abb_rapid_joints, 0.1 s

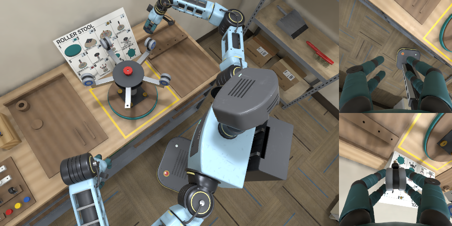R joints 108 80 -102 87 -90 73 97, 536 -490 1061, 38 0 -92, -2 100 0, 31, tips 19 -23 130, 19 24 131, -19 24 131, -19 -24 131. L joints 97 67 -74 116 -77 108 -35, 403 272 1125, 0 0 -100, 6 -100 0, 45, tips 18 30 131, 19 -31 131, -19 -31 131, -19 31 131. Torso joints 732. Base. Camera 217 240 1861, 5 -36 -93, -93 -36 9
T_ROB_R: MoveAbsJ [107.6,79.6,-102.4,87.1,-89.9,72.5,96.6], vmax, fine, tool0;
T_ROB_R: g_MoveTo 31.4;
T_ROB_R: Set_thumb [19.0,-23.4,130.0];
T_ROB_R: Set_index [18.6,24.2,131.1];
T_ROB_R: Set_middle [-18.6,23.9,131.1];
T_ROB_R: Set_ring [-18.6,-23.8,131.1];
T_ROB_L: MoveAbsJ [97.2,67.3,-74.5,116.2,-77.4,108.4,-35.0], vmax, fine, tool0;
T_ROB_L: g_MoveTo 45.1;
T_ROB_L: Set_thumb [18.4,30.2,131.0];
T_ROB_L: Set_index [18.6,-31.1,130.7];
T_ROB_L: Set_middle [-18.6,-30.6,131.1];
T_ROB_L: Set_ring [-18.6,30.5,131.1];
Set_torso [731.6];
Set_base [0.0,0.0,0.0];

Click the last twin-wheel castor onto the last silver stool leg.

T_ROB_R: MoveAbsJ [117.2,75.5,-100.5,80.4,-81.7,84.5,78.8], vmax, fine, tool0;
T_ROB_R: g_MoveTo 16.7;
T_ROB_R: Set_thumb [19.1,-3.3,122.4];
T_ROB_R: Set_index [18.6,-8.5,115.9];
T_ROB_R: Set_middle [-18.6,-7.7,116.3];
T_ROB_R: Set_ring [-18.6,8.4,115.9];
T_ROB_L: MoveAbsJ [97.3,67.3,-74.4,116.2,-77.4,108.5,-35.0], vmax, fine, tool0;
T_ROB_L: g_MoveTo 44.6;
T_ROB_L: Set_thumb [18.5,30.4,131.1];
T_ROB_L: Set_index [18.6,-31.0,130.7];
T_ROB_L: Set_middle [-18.6,-30.2,131.0];
T_ROB_L: Set_ring [-18.6,30.5,131.2];
Set_torso [730.6];
Set_base [-0.1,-0.1,0.0];
